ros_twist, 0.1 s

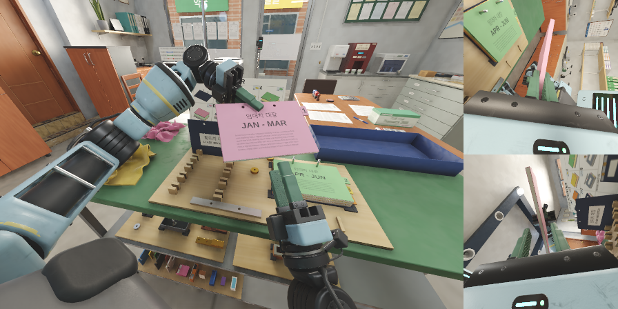R 474 88 172, 64 58 50, 37 34 -87, 40. L 576 191 254, -9 -91 -39, -35 -34 87, 8. Base. Head 32 35. Camera 227 46 378, 70 43 -57, 53 -85 0

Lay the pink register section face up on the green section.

right_twist: {linear: {x: 0.000, y: 0.000, z: 0.000}, angular: {x: 0.00, y: 0.00, z: 0.00}}
right_gripper: {position: 0.040}
left_twist: {linear: {x: 0.000, y: 0.000, z: 0.000}, angular: {x: 0.00, y: 0.00, z: 0.00}}
left_gripper: {position: 0.000}
cmd_vel: {linear: {x: 0.000, y: 0.000}, angular: {z: 0.00}}
head: {pan: 0.00, tilt: 0.00}
